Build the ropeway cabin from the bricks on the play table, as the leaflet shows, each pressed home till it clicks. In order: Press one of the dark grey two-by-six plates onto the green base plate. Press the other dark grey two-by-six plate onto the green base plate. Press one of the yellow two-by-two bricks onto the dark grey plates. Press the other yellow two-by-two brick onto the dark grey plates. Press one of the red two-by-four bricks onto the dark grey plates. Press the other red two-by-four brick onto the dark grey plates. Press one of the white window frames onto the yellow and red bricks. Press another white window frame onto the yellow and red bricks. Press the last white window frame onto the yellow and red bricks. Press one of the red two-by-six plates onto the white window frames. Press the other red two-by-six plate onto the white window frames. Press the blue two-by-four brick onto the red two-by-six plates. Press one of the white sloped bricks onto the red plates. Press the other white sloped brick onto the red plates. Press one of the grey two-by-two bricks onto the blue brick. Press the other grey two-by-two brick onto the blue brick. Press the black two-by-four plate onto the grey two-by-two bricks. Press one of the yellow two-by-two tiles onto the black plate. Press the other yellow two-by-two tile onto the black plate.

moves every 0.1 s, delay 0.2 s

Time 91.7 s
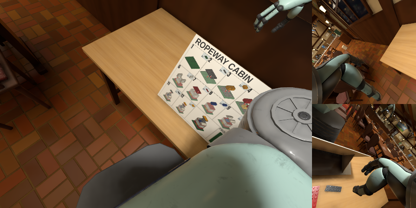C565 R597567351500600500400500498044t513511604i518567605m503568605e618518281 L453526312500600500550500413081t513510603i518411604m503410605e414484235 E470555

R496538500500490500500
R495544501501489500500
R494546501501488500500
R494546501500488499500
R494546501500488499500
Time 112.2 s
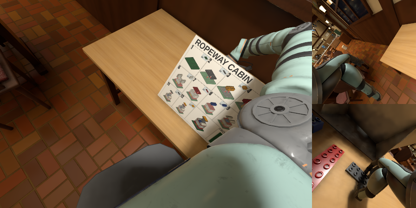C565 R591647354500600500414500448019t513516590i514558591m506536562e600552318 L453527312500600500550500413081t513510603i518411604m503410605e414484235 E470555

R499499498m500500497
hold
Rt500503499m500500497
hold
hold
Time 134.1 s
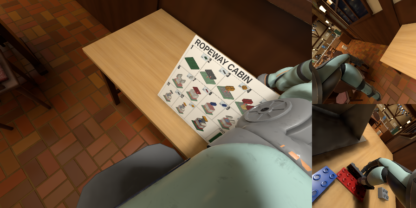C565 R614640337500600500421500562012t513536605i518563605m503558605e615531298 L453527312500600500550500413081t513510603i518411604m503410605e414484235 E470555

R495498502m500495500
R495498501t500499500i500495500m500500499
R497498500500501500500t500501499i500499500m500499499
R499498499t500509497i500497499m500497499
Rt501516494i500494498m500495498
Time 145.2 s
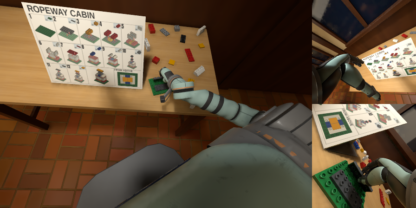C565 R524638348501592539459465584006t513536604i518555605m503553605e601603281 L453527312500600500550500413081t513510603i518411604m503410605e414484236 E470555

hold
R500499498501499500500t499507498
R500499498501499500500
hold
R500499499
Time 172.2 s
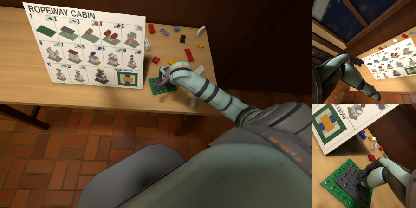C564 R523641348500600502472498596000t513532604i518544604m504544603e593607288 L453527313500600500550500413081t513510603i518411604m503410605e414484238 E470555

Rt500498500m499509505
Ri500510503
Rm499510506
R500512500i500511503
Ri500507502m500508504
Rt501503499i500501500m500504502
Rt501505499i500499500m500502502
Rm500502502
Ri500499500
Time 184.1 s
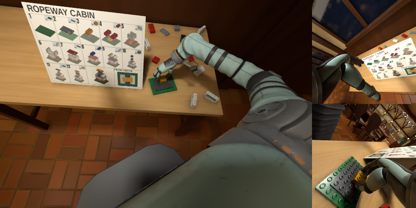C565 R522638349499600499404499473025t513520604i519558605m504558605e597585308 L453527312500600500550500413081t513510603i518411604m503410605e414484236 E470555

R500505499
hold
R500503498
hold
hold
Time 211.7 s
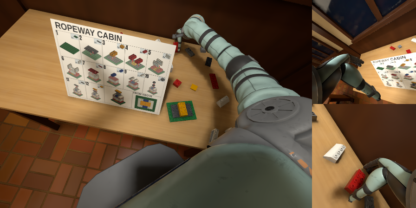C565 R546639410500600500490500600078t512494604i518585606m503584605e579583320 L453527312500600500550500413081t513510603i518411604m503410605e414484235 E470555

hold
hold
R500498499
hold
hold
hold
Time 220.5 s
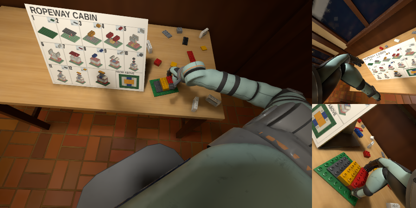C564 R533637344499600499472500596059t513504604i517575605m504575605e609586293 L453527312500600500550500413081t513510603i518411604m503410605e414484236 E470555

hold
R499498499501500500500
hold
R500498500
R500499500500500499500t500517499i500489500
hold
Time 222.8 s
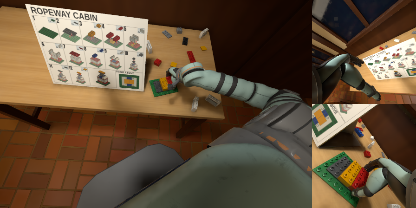C564 R533639345500600501471499596057t512504604i518574605m503574605e608588294 L453527313500600500550500413081t513510603i518411604m503410605e414484237 E470555

hold
hold
hold
R500507499
R500509498
R500510498
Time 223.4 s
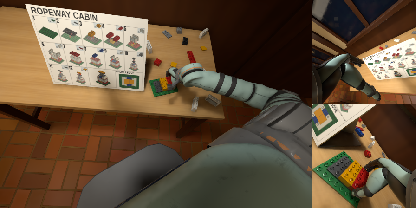C564 R533639345500600501471499596057t511504604i517574605m503574605e608588294 L453527313500600500550500413081t513510603i518411604m503410605e414484237 E470555

hold
R501510499
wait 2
R501507498t502520499i500488500m500493500
R501505498t499500500i500499500m500499500
R501504498t500499500i500501500m500501500
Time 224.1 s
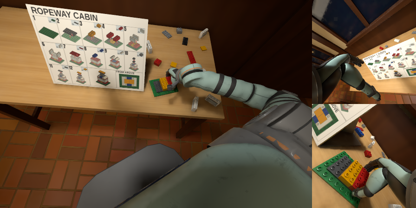C564 R533640346499600501471499596057t511504604i517574605m503574605e608589294 L453527313500600500550500413081t513510603i518411604m503410605e414484237 E470555

R501502498t500498500i500501500m500501500
R500498498t500499500i500502500m500502500
Rt500498500i500502500m500502500
Rt501492499i500508500m500508500
Rt501491500i500510500m500510500
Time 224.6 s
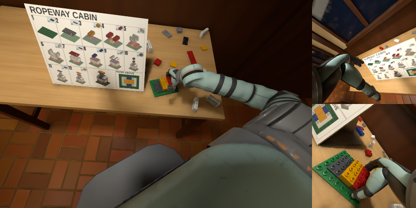C565 R533641344500600500472500596063t511501604i517576605m503577605e608588292 L453527312500600500550500413081t513510603i518411604m503410605e414484236 E470555

Rt501494500i500507500m500508500
Rt501499501i500501500m500502500
hold
hold
hold
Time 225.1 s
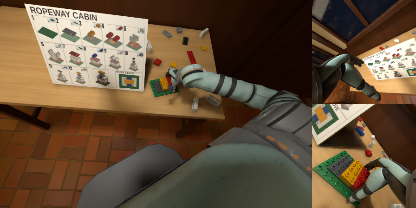C564 R533641344499600500472500596080t512493604i517585605m503586605e608588292 L453527312500600500550500413081t513510603i518411604m503410605e414484236 E470555

hold
R500499498
hold
R500499499
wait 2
R499493499t500497499i500503499m500503500
R499487499t500496499i500505499m500505500
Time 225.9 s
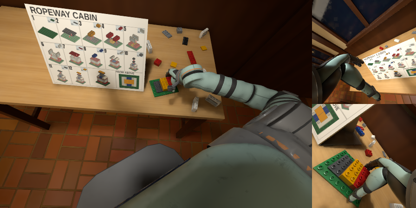C564 R533641344499600500472500596079t512494605i517584605m503585605e608589292 L453527312500600500550500413081t513510603i518411604m503410605e414484236 E470555

R500478501
R503470503
R507463507500501499500
R511459512500502499500
R515461518500502500500
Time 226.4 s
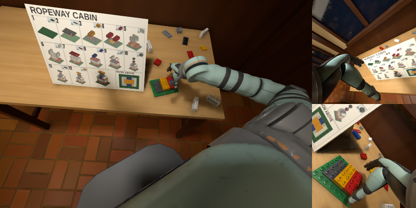C564 R534630345500600500472500596081t512490603i518589604m503590605e610584295 L453527312500600500550500413081t513510603i518411604m503410605e414484236 E470555

R519463523500502500500
R519465526500503500500
R518465526500503499500
R519465525501503499500
R520464525501503500500
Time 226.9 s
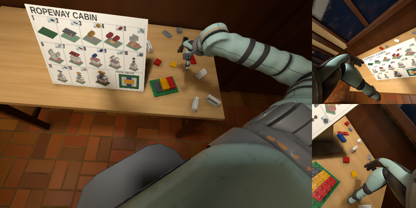C564 R543610358500600500476500597081t512490603i518589604m503590605e614566299 L453527312500600500550500413081t513510603i518411604m503410605e414484236 E470555

R520463525500503500500
R520463524500503500500
R521463525501503500500
R521463526501503499500
R521463526500503499500e494486508
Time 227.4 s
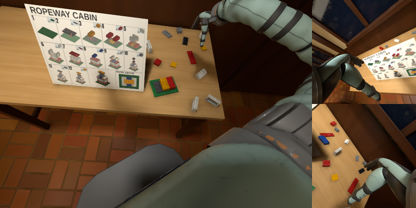C564 R554591372500600500481500598081t512490603i518589604m503590605e616552301 L453527312500600500550500413081t513510603i518411604m503410605e414484236 E470555

R521464525500503500500
R521465524501503500500
R521466523501503499500
R518470521501502499500
R515474517501502499500
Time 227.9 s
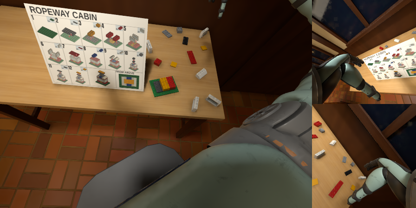C565 R566571387500600500487500599081t512490603i518589604m503590605e613543304 L453527312500600500550500413081t513510603i518411604m503410605e414484235 E470555

R510481511501502500500
R506487506
R503492502
hold
hold
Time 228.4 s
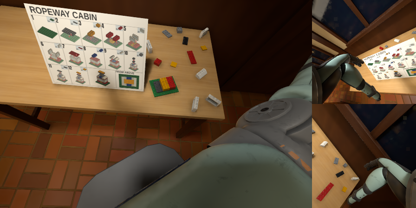C565 R572561394500600500489500599081t512490603i518589604m503590605e609540309 L453527312500600500550500413081t513510603i518411604m503410605e414484235 E470555

hold
Re499495500
Re500482497 Le500501502
R499498499e499476495
Re499477495
R500499497500500500500e498485497
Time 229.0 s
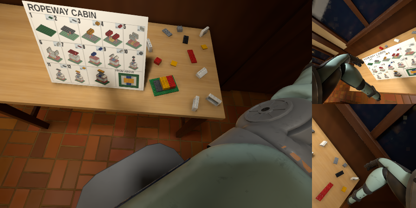C565 R572561394500600500489500599081t512490603i518589604m503590605e609535307 L453526312500600500550499413081t513510603i518411604m503410605e414484235 E470555

Re498488499
hold
Re498494500
hold
Re498495500
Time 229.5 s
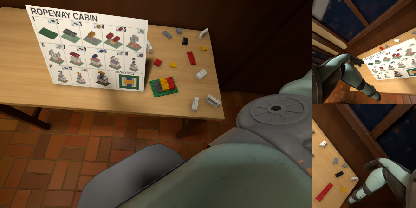C564 R572562395500600500489500599081t512490603i518589604m503590605e608527306 L453528313500600500550500413081t513510603i518411604m503410605e414484236 E470555

hold
R500498498e498496501
R501499498
Re497496501
hold
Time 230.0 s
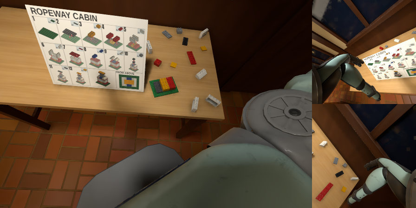C564 R572562395500600500489500599081t512490603i518589604m503590605e608524305 L453528312500600500550500413081t513510603i518411604m503410605e414484236 E470555

hold
hold
hold
B501500501
B506501509
B516503522
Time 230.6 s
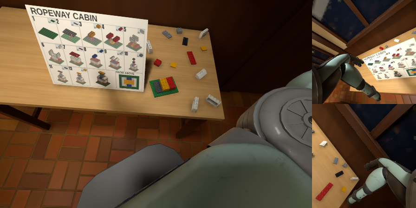C564 R572562395500600500489500599081t512490603i518589604m503590605e607523305 L453528312500600500550500413081t513510603i518411604m503410605e414484236 E470555

B527505537
B537507549
B545509560
B549510567
B551511570
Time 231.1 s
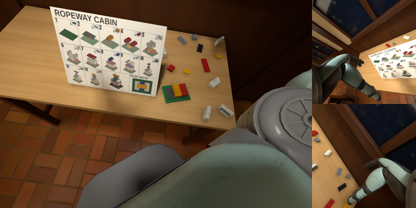C564 R571562396500600500489500599081t512490603i518589604m503590605e605523307 L452528313500600500550500413081t513510603i518411604m503410605e412485237 E470555

B552511570
B549510567
B544509561
B538507551
B529505539
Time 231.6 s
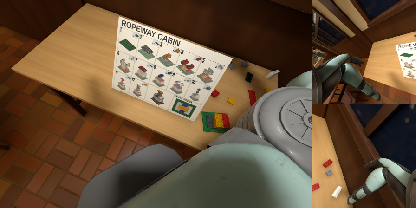C565 R572562395500600500489500599081t512490603i518589604m503590605e608523304 L453528312500600500550500413081t513510603i518411604m503410605e414484235 E470555

B518504525
B508502511
hold
hold
hold
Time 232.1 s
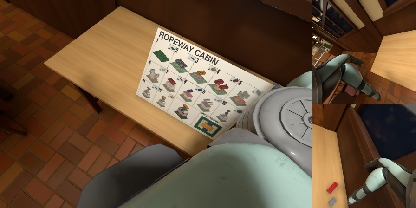C565 R573562394501600500490500599081t512490603i518589604m503590605e609522303 L454528312500600500550499413081t513510603i518411604m503410605e415484234 E470555

hold
hold
hold
hold
hold
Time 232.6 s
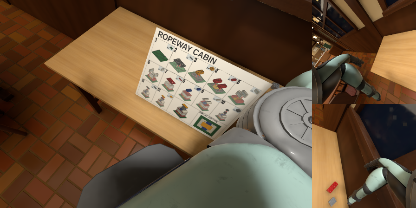C564 R572562395500600500489500599081t512490603i518589604m503590605e607523305 L453528313500600500550499413081t513510603i518411604m503410605e414484236 E470555

hold
R499504500e498508503 Le500506502
R499511501
R499521504
R499529505
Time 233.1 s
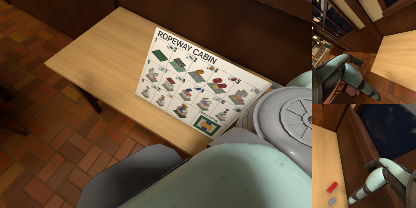C565 R572562395500600500490500599081t512490603i518589604m503590605e607523305 L453527312500600500550500413081t513510603i518411604m503410605e414484236 E470555

R500540505
R500547507
R500550510m498504499
R498549510m500501500
R497545507
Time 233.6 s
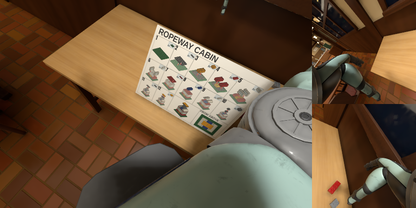C565 R572580398501600500489500599081t512490603i518589604m504589605e606526308 L453526312500600500550500413081t513510603i518411604m503410605e415483236 E470555

R497543504
R498544502e488516515
R499542501
R499526500
hold
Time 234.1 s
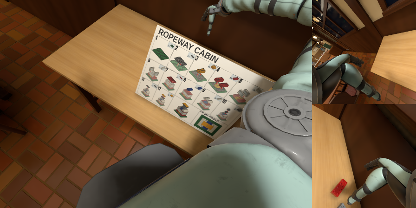C565 R571607402500600500489500599081t512490603i518589604m504590605e601535315 L453526312500600500550500413081t513510603i518411604m503410605e414484235 E470555

hold
R500497498
hold
hold
R500504499
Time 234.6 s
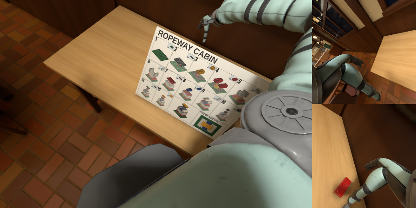C565 R571614402500600500489500599081t512490603i518589604m504590605e599538317 L453527312500600500550500413081t513510603i518411604m503410605e414484235 E470555

R500511499
R501521499
R500529498
R501533499
R502532500
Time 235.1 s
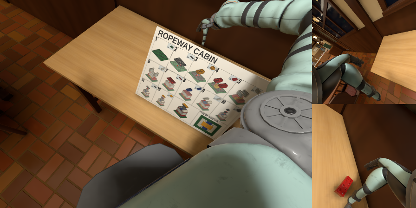C565 R571620403500600500489500599081t512490603i518589604m504590605e598541319 L453527312500600500550500413081t513510603i518411604m503410605e414484235 E470555

R501523499e490515508
R500513499501501500500
R499505499
hold
R500498498500500500500
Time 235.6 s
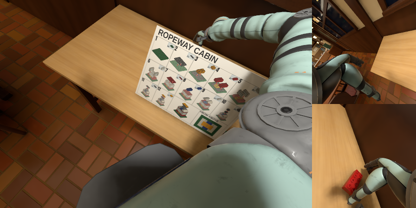C565 R572635402500600500490500599081t512490603i518589604m504590605e594548322 L453526312500600500550500413081t513510603i518411604m503410605e414484235 E470555

hold
hold
hold
hold
R499497498
R498496498
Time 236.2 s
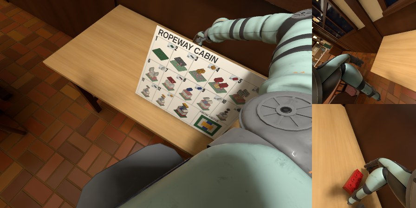C565 R572636403500600500490500600081t512490603i518589604m504590605e594549322 L453526312500600500550500413081t513510603i518411604m503410605e414484235 E470555

hold
hold
R500498499
hold
R500501498
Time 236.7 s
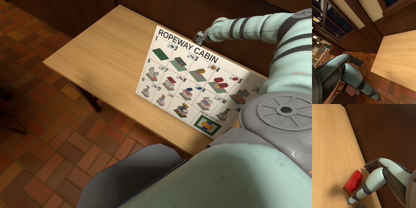C565 R572635403500600500490500600081t512490603i518589604m504590605e594549322 L453526312500600500550500413081t513510603i518411604m503410605e414484235 E470555

R499505498
R498508498
R498509498
R500508498
R500506498
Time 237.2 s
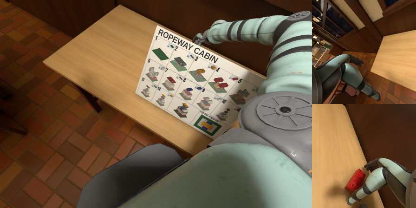C565 R572639403500600500490500600081t512490603i518589604m504590605e593551322 L453526312500600500550500413081t513510603i518411604m503410605e414484235 E470555

R499503498
hold
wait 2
Rt500504501i500493501m500495500
hold
Rt500505501i500493501m500495500
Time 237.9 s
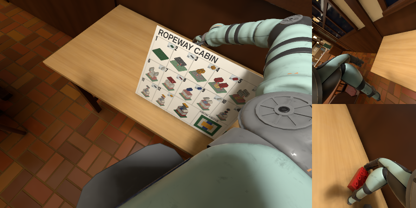C565 R572642403500600500490500600081t512490603i517589604m504590605e592553323 L453526312500600500550500413081t513510603i518411604m503410605e414484235 E470555

Rt500506500i500495500m500495500
Rt500506500i500495500m500495500
Rt500505500i500495500m500495500
Rt500505500i500495500m500495500
Rt500505500i500495500m500495500
Rt500505500i500495500m500495500
